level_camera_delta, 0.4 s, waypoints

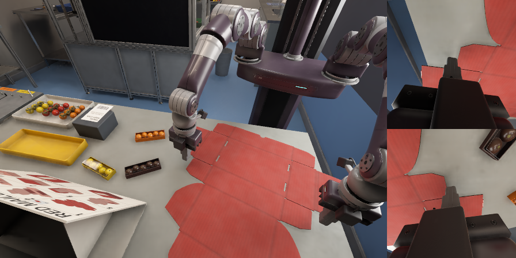R -23 485 390, 1 100 0, -87 0 49, 0. L 352 486 181, 0 100 0, -87 0 49, 0. Base. Camera 527, 0 68 74, 100 0 0

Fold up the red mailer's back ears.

R500506500500500501500 L500506500500499500500 B500500500
